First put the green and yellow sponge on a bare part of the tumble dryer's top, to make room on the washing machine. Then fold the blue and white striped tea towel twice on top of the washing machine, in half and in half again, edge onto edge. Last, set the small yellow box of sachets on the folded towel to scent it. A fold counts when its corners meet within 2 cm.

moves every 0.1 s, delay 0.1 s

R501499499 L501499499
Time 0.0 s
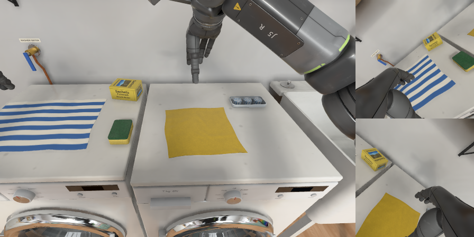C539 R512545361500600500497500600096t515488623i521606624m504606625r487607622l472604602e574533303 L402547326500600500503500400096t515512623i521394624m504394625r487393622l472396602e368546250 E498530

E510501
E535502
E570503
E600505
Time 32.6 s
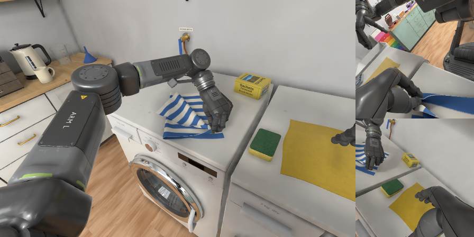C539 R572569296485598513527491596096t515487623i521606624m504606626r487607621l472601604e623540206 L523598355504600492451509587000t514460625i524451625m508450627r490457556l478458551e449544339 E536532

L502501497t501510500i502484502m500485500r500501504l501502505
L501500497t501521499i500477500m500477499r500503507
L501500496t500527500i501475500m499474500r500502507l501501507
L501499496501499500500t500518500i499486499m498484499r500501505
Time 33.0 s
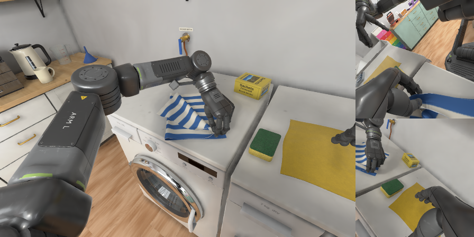C539 R572569296485598513527491596096t515487623i521606624m504606626r487607621l472601604e623540206 L524599354504600492449509586014t515467625i525438627m508438626r490459560l479460555e449544339 E536532

L502499496i499492499r500500502l500501502
L502499496r500500502l500500501
L503500495r500500501
L504500493
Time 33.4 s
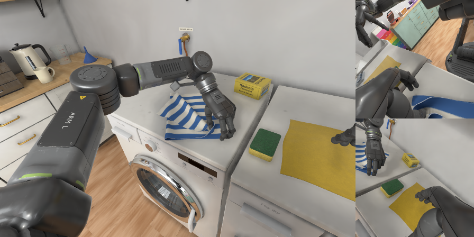C539 R572569296485598513527491596096t515487623i521606624m504606626r487607621l472601604e623540206 L525599353504600493448508585048t515485625i524423625m506422625r490460565l479461559e449544339 E536532

L506500492t500499500
L508500490
L509500489e506497500
L509499489
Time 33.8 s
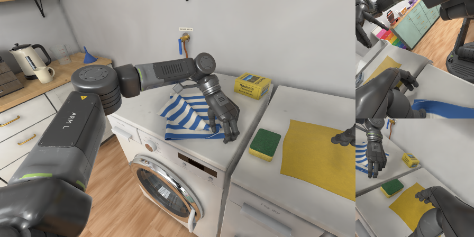C539 R572569296485598513527491596096t515487623i521606624m504606626r487607621l472601604e623540206 L527600350504600493448508585048t515485625i524422625m506422625r490460566l479461560e449544339 E536532

L509498489
L508494490
L507487491
L504479494
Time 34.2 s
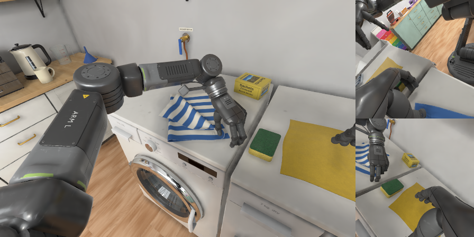C539 R572569296485598513527491596096t515487623i521606624m504606626r487607621l472601604e622540206 L530600346504600493449508585048t515485625i524422625m506422625r490460566l479461560e451543339 E536532

L500473498e499496499
L493469505500496499500
L486471511499492500500
L480480517499487500500
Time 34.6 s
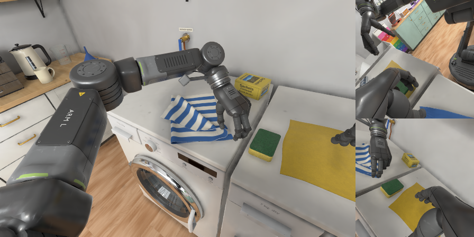C539 R572569296485598513527491596096t515487623i521606624m504606626r487607621l472601604e622540206 L532591345504600493448508585048t515485625i524422625m506422625r490460566l479461560e450541339 E536532

L477489521500483500500
L473495523500480500500e468498495
L473497523500481500500e470499494
L473497524500481500500e473500494
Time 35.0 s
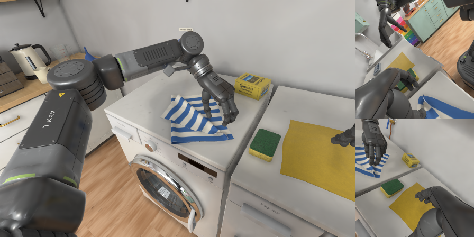C539 R572569296485598513527491596096t515487623i521606624m504606626r487607621l472601604e623540206 L524584353506600494432509572048t515485625i524422625m506422625r490460566l479461560e438539337 E536532

L473498524500481500500e473502493
L473496524500480500500e474501492
L473497523500481500500e476502492
L473496523501481500500e478501492
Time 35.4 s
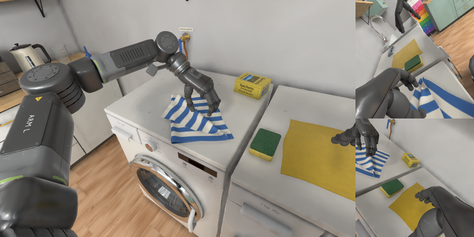C539 R572569296485598513527491596096t515487623i521606624m504606626r487607621l472601604e623540206 L512583364508600495414509550048t515485625i524422625m506422625r490460566l479461560e427540334 E536532

L473497524501480500500
L474496524500480500500
L474497524500481500500
L473496524500481500500
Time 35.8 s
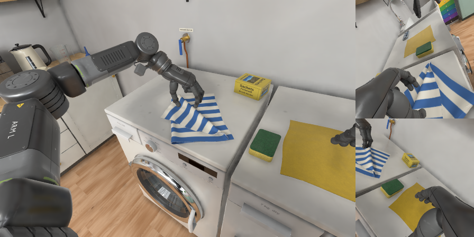C539 R572569296485598513527491596096t515487623i521606624m504606626r487607621l472601604e623540206 L500582376509600498403509520048t515485625i524422625m506422625r490460566l479461560e418541331 E536532

L474496523500481500500
L474496523500481501500e487499492
L474497523501481501500e489499492
L475498522501480500500e489500492
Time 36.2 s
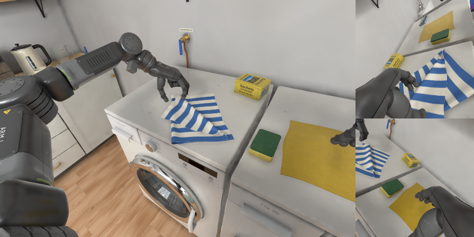C539 R572570296485598513527491596096t515487623i521606624m504606626r487607621l472601604e623540206 L489582386509600500401509493048t515485625i524422625m506422625r490460566l479461560e412542328 E536532

L477502519500481500500
L481506517500484500500
L483511515501488500500
L489516509501493501500
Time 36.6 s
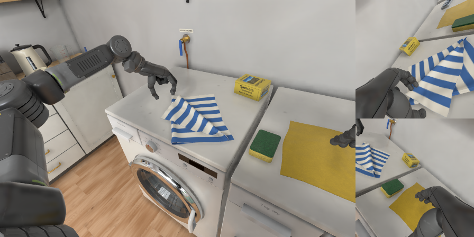C539 R572570296485598513527491596096t515487623i521606624m504606626r487607621l472601604e623540206 L479583396509600503406509467048t515485625i524422625m506422625r490460566l479461560e408543326 E536532

L495516504
L499511500500500500500
L500503499
hold
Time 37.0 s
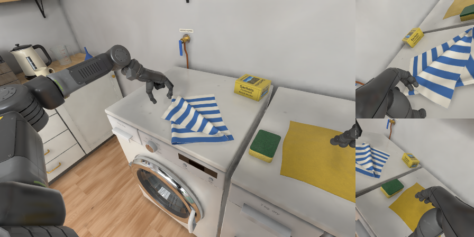C539 R572570296485598513527491596096t515487623i521606624m504606626r487607621l472601604e623540206 L476590399508600503408509461048t515485625i524422625m506422625r490460566l479461560e407545325 E536532

hold
L505504492500499500500
L509511486500497499500
L512516482501496499500
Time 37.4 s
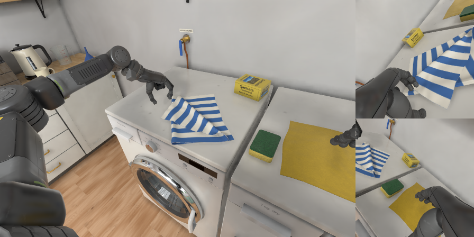C539 R572570296485598513527491596096t515487623i521606624m504606626r487607621l472601604e623540206 L477591398508600503409509461048t515485625i524422625m506422625r490460566l479461560e406546325 E536532

L512516482501497499500
L510515485500498499500
L506513490500498500500
L503512494
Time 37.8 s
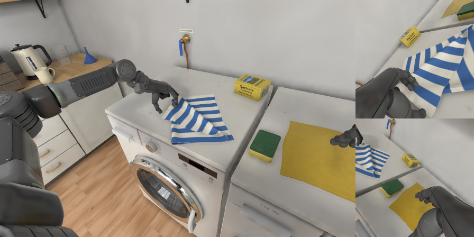C539 R572570296485598513527491596096t515487623i521606624m504606626r487607621l472601604e623540206 L481598391510599504411511457048t515485625i524422625m506422625r490460566l479461560e403548323 E536532

L501510497
L501506498
hold
L500502499t500495500i500505500m500505500
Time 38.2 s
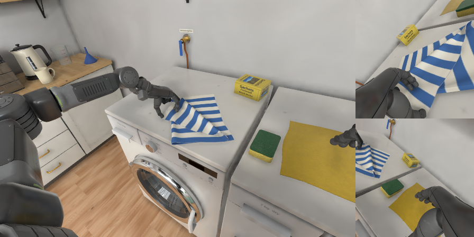C539 R572570297485598513527491596096t515487623i521606624m504606626r487607621l472601604e623540206 L482602390509599505411510455048t515485625i524422625m506422625r490460566l479461560e403549323 E536532

hold
Lt500495500i500505500m500505500
Lt500495500i500505500m500505500
Lt500495500i500505500m500505500
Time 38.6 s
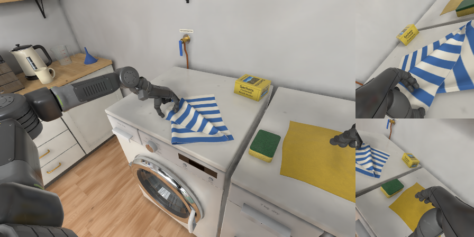C539 R572570297485598513527491596096t515487623i521606624m504606626r487607621l472601604e623540207 L482602391509599505411510455040t515481625i524427625m506426625r490460566l479461560e403549323 E536532

Lt500495500i500505500m500505500
Lt501495500i500505500m500505500
Lt501495500i500505500m500505500
Lt501495500i500505500m500505500
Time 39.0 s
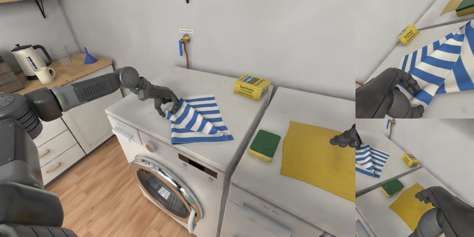C539 R572570297485598513527491596096t515487623i521606624m504606626r487607621l472601604e623540207 L482602391509599505411510455028t514476625i524433625m506433625r490460566l479461560e403549323 E536532

Lt500495500i500505500m500505500
Lt500495500i500505500m500505500
Lt500495500i500505500m500505500
Lt500495500i500505500m500505500
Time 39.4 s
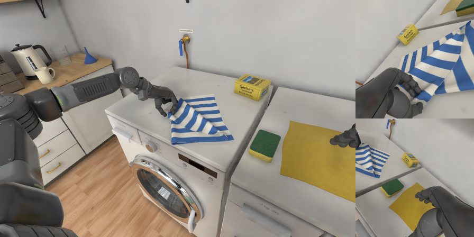C539 R572570297485598513527491596096t515487623i521606624m504606626r487607621l472601604e623540207 L482602391509599505411510455016t515470625i524439625m506439625r490460566l479461560e403549323 E536532

Lt500495500i500505500m500505500
Lt500495500i500505500m500505500
Lt500495500i499506500m500505500
Lt500495500i499506500m500505500
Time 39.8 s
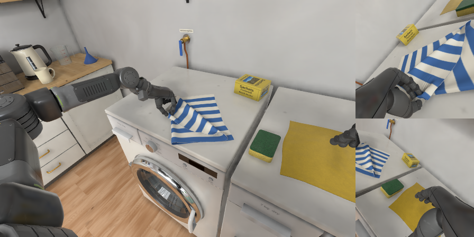C539 R572570297485598513527491596096t515487623i521606624m504606626r487607621l472601604e623540206 L482602390509599505411510455004t515464625i524445626m506445626r490460566l479461560e403549323 E536532

Lt500494500i500506499m500506500
Lt500494500m500506500
Lm500503499
Lt501489496i498505498m500506496r500500499l500500499
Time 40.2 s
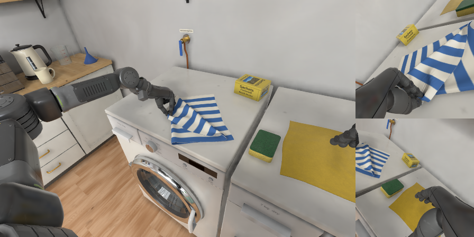C539 R572570297485598513527491596096t515487623i521606624m504606626r487607621l472601604e623540207 L482602390509599505411510455000t514462626i525451625m506449627r490460566l479461560e403549323 E536532

L499501498500500500500t502482494i497508497m499510495r500500497l500500497
Lt502478491i496511495m498512493l501500497
Lm498512494r500500497
Li496510496r500500497l501499498
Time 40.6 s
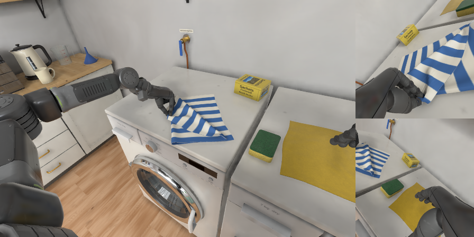C539 R572570297485598513527491596096t515487623i521606624m504606626r487607621l472601604e623540207 L482602390510599505411511455000t514461625i525452625m505449627r490460563l479461557e403549323 E536532

Ll501499498
Lr500500497l500500498
Ll500500498
Lr500499497l500500498
Ll500499498
Ll500499498
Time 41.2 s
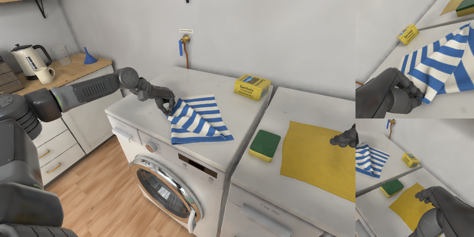C539 R572570297485598513527491596096t515487623i521606624m504606626r487607621l472601604e623540206 L482602390510599505411511455000t515461625i525452625m504450626r490460558l479460553e403549323 E536532

Lr499499498
Ll500499499
Lr500499499
Lr500498499
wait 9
L501496499
L501490499
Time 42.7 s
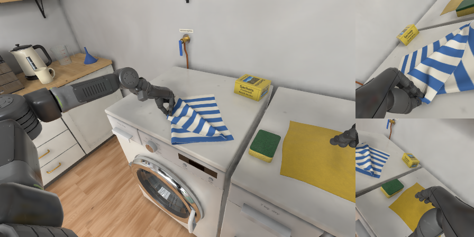C539 R572570297485598513527491596096t515487623i521606624m504606626r487607621l472601604e623540206 L482602390510599505411511455000t515461625i525452625m504450626r490457556l478458551e403549323 E536532

L503483500e502493502
L506478501500500501500e505490504
L507477502500499501500
L506482502
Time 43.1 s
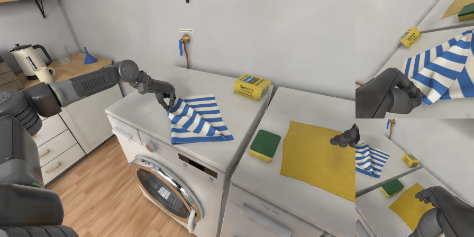C539 R572570296485598513527491596096t515487623i521606624m504606626r487607621l472601604e623540206 L484595391509600505411510455000t515461625i525452625m505450626r490457556l478458551e404546323 E536532

L504487502
hold
hold
L500499498500500501500
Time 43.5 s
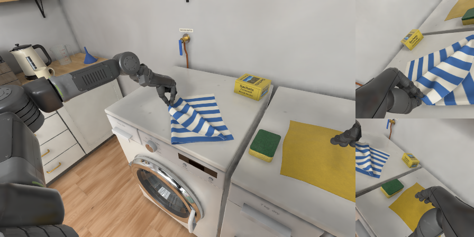C539 R572570296485598513527491596096t515487623i521606624m504606626r487607621l472601604e623540206 L485591392508600505411510454000t515461625i525452625m505450626r490457556l478458551e405545324 E536532

hold
hold
L507492502
L514484507500499500500
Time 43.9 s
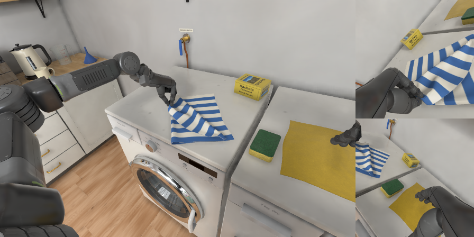C539 R572570296485598513527491596096t515487623i521606624m504606626r487607621l472601604e623540206 L485591392508600504411509454000t515461625i525452625m505450626r490457556l478458551e405545324 E536532

L522476511500498500500
L526473514500498500500
L530473517500498500500e533483514
L533477519500497500500e538482514
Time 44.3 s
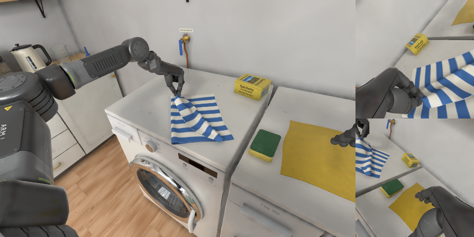C539 R572570296485598513527491596096t515487623i521606624m504606626r487607621l472601604e623540206 L494582397508600504412509452000t515461625i525452625m505450626r490457556l478458551e414540329 E536532

L537485521501496500500e542486514
L539494522501496500500e545493514
L537508521500495500500e545500513
L534516519500495499500
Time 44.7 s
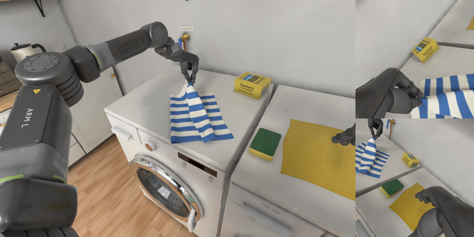C539 R572569296485598513527491596096t515487623i521606624m504606626r487607621l472601604e623539206 L507577405507600504415508448000t515461625i525452625m505450626r490457556l478458551e430534334 E536532

L528525516501496500500
L521527512501496500500
L513524507501497500500
L507518504501497500500
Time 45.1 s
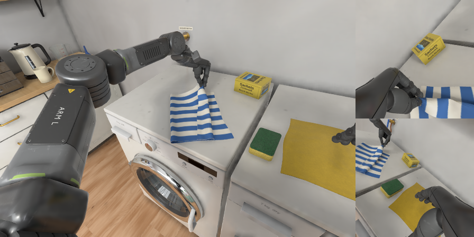C539 R571568296485598513527491596096t515487623i521606624m504606626r487607621l472601604e622539206 L520587412507600504418508443000t515461625i525452625m505450626r490457556l478458551e445538338 E536532

L503508501
hold
hold
hold
hold
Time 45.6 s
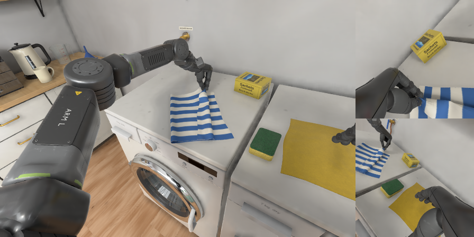C539 R571568296485598513527491596096t515487623i521606624m504606626r487607621l472601604e622539206 L521591413507600505420509441000t515461625i525452625m505450626r490457556l478458551e447540338 E536532

L502506500
L503513501
L504515502
L503511502t502479492i496509496
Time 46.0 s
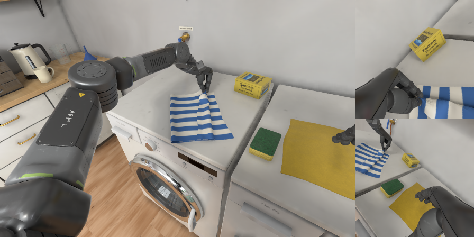C539 R572569296485598513527491596096t515487623i521606624m504606626r487607621l472601604e622539206 L522595414507600505420509441000t515461625i525452625m505450626r490457556l478458551e448542339 E536532

L501506499t502487495i498502499m501503496r500501502l500501501
L498501497t501503498i500490501m502489499r500502506l500501503
L496499496t500515499i499479501m502481499r500501506l501502506
L497499496t501518500i499482499m501481500r500502507
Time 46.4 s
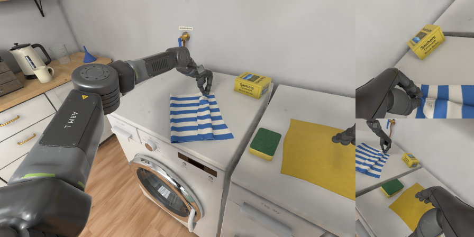C539 R571569296485598513527491596096t515487623i521606624m504606626r487607621l472601604e622539206 L522597414507600505420509441000t514460624i525450626m506447625r490458558l478459552e449544339 E536532

L497500496t500514500i499486499r500501505
L496500496t500505500m500496500r500501503l500500502
L496499496r500500502l500500502e497497499
L497499497r500500501e498496498
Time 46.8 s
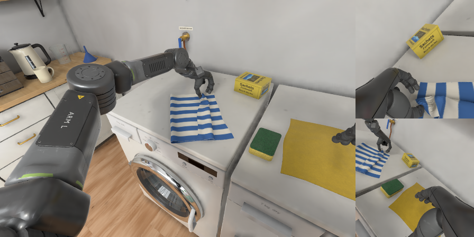C539 R572569296485598513527491596096t515487623i521606624m504606626r487607621l472601604e622539206 L521598413507600506420509441033t515477624i524430625m507429625r490460565l479461558e447543339 E536532

L497499496
L497500496t500503500i500496500m500497500l500500501
L498492497t500508500i500492500m500492500
L498485498t500507500
